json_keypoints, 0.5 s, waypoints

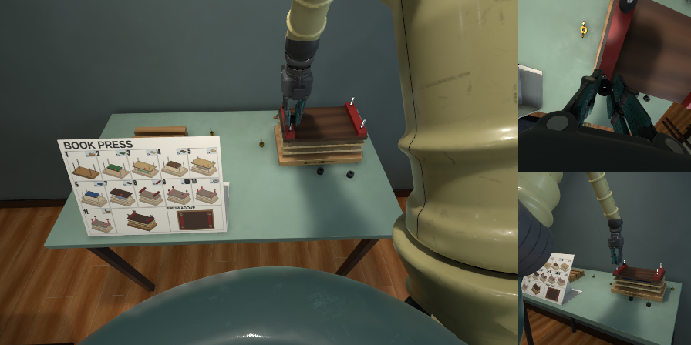R 711 -278 210, 0 0 -100, -19 -98 0, 20. Head -14 52. Camera 123 -19 722, 60 -15 -78, -25 -97 0
{"arm": {"points": [710.5, -278.1, 330.1, 714.5, -258.8, 210.0, 706.8, -298.2, 210.1]}, "head": [-0.251, 0.902]}

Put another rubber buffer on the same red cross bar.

{"arm": {"points": [712.4, -276.9, 326.9, 714.5, -267.3, 206.9, 710.6, -287.4, 206.9]}}
